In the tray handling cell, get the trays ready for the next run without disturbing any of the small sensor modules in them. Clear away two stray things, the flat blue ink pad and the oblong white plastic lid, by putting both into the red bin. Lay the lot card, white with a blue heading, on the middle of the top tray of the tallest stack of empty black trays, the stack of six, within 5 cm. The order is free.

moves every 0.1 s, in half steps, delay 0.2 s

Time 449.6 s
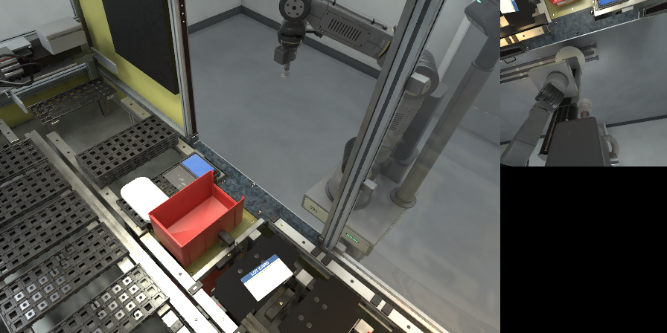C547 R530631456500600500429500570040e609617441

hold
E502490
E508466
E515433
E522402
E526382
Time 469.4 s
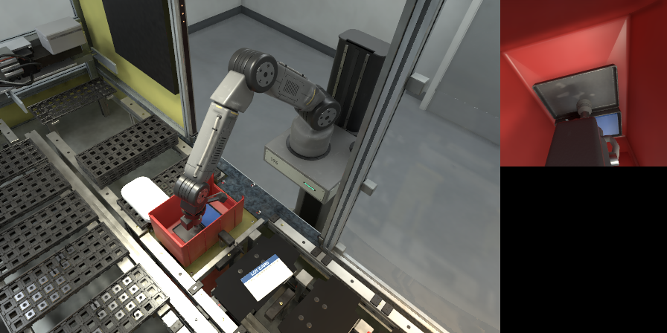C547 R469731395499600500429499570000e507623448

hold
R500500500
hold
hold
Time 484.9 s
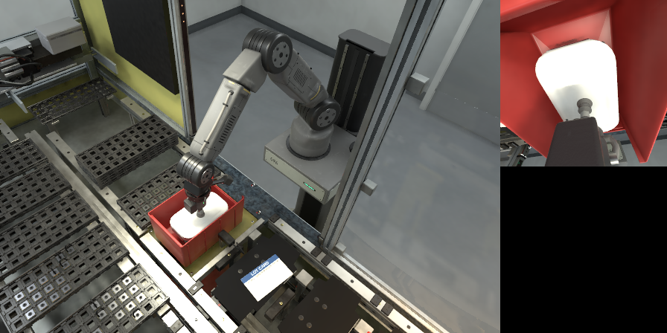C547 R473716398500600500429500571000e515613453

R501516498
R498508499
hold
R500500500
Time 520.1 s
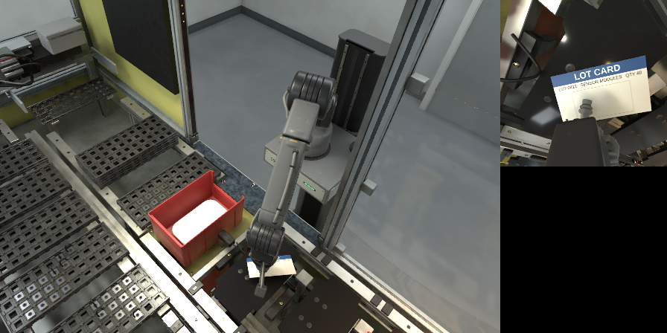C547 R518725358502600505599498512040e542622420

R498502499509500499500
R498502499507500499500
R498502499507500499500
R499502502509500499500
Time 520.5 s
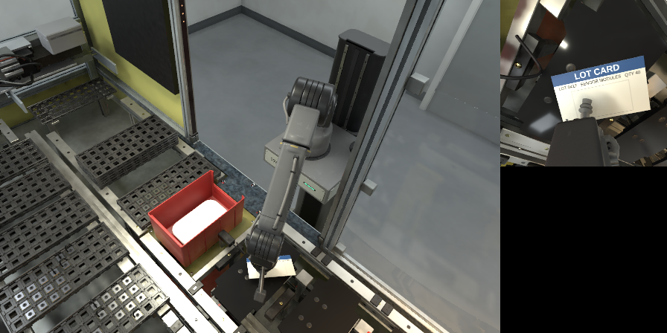C547 R518725358503599511599496512040e542624418

R502502501509500499500
R502500501509500499500
R500500500509500499500
R500502500509500499500
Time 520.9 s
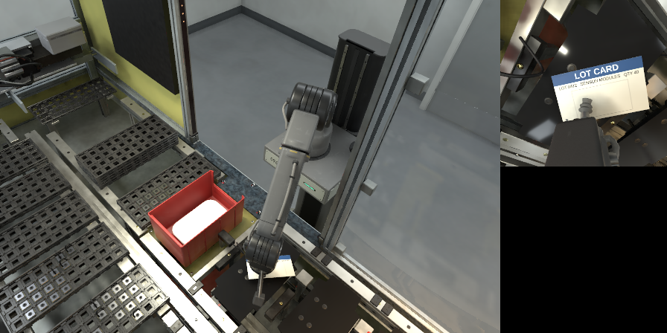C547 R518726358503598517599494512040e542627416

R500502500509500499500
R500500500509500499500
R500500500507500499500
hold
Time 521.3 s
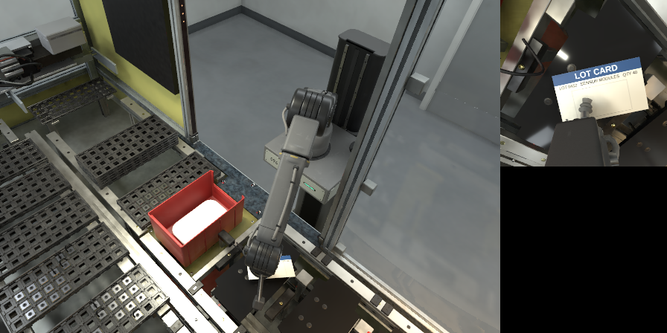C547 R518726358504597524599493511040e542630414

hold
hold
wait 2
R499500497500496500500
R499500497498492499500
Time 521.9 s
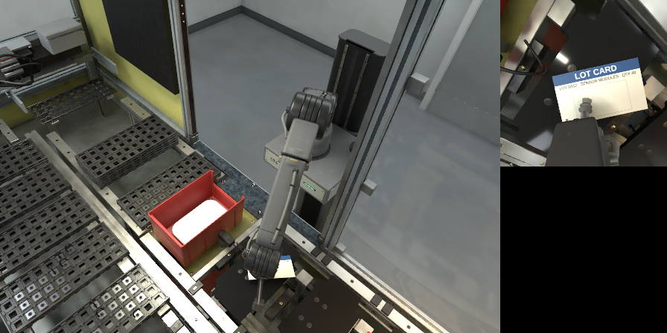C547 R518726358505596527599492511040e541630414

R497500497494486500500
R498500495492480499500
R499500493490476498500
R499500493488476497500
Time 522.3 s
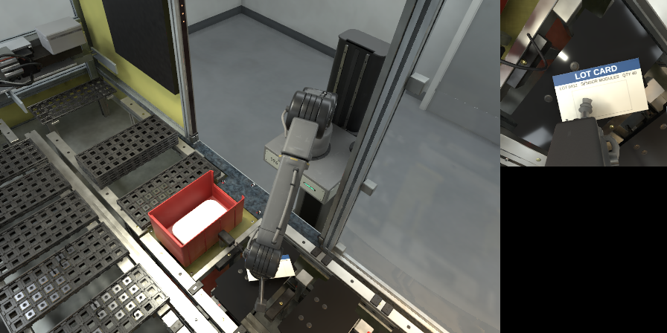C547 R518726357503597523597492522040e541630414

R497500492487474499500
R496500494487474499500
R498498495488474497500
R498498495488474497500
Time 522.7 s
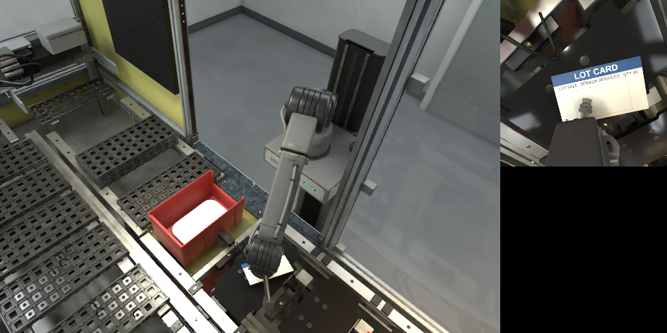C547 R517725355500599514590494543040e540627416

R496500494489474500500
R496500494489474500500
R498500495488476497500
R498500495490478498500
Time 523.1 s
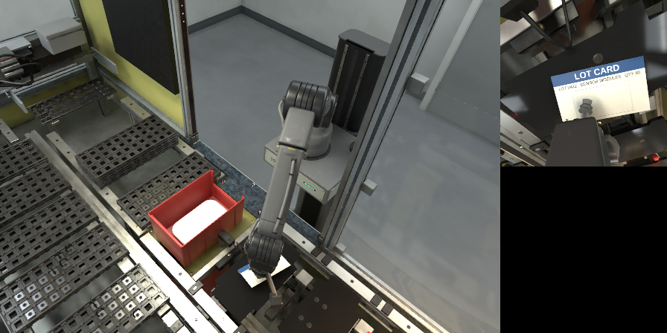C547 R517725354499600507581497559040e539625419

R498500495492484499500
R500500496494490500500
R499502497492494499500
R498502499491498496500
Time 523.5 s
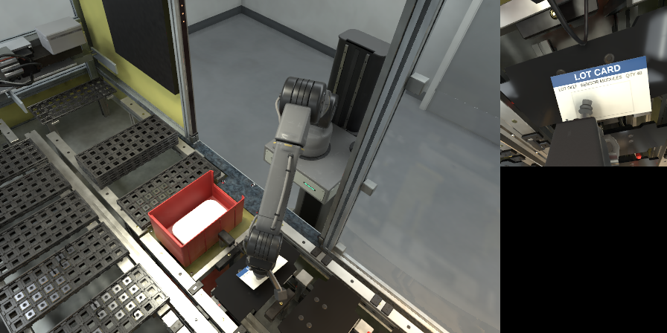C547 R516725353500600501573499568040e537624420

R497502501491500496500
R499502502491500496500
R500502500491500496500
R500502500491500496500
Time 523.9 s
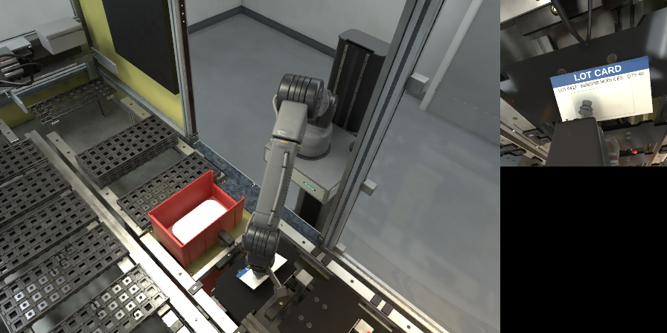C547 R516725353503600496573501568040e535623422

R500504500491498496500
R500504500489500496500
R500504500489500496500
R500504500488500497500
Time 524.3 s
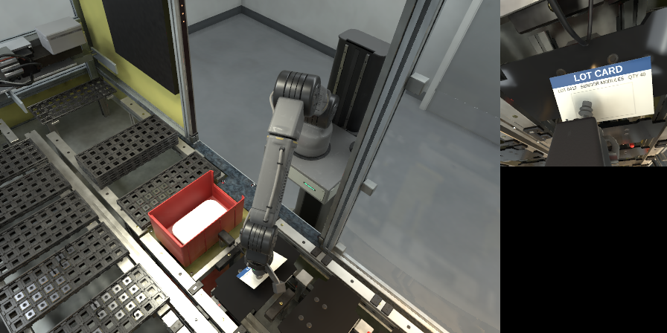C547 R516725353507599490573502568040e533622424

R497504501490500498500
R497504501491500496500
R497506501489498496500
R497506501488498497500
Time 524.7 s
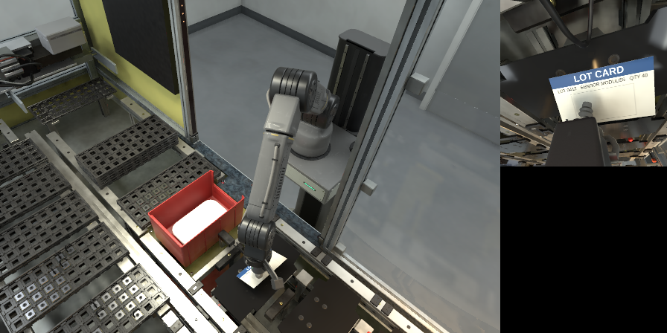C547 R516724353510598484573504568040e531621426

hold
hold
hold
hold
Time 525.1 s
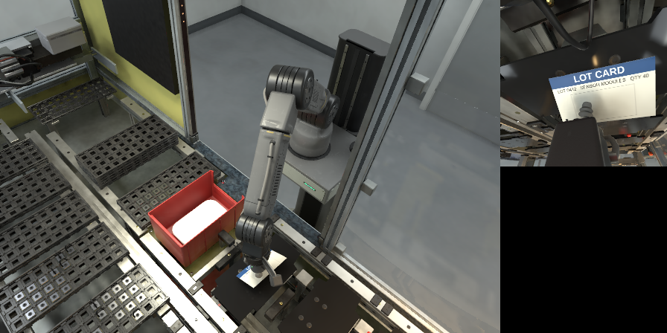C547 R516724353511598481573505568040e530620427

hold
R497508501492500499500
R497508501490500498500
R497508501491498496500
R497510501489498496500
R497510501488498497500
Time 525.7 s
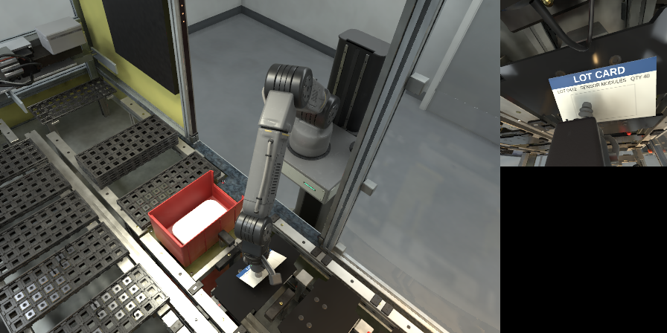C547 R516724353513597478574505568040e528620429

R499510502488498497500
R499510502488498497500
R499512502488498497500
R499512504488498497500
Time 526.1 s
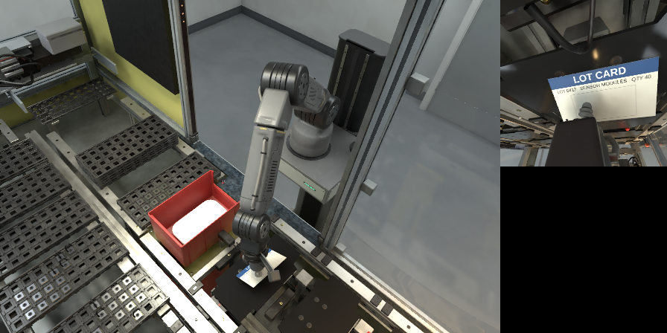C547 R516724353516595473574507567040e526620430

R497512503489498496500
hold
hold
hold
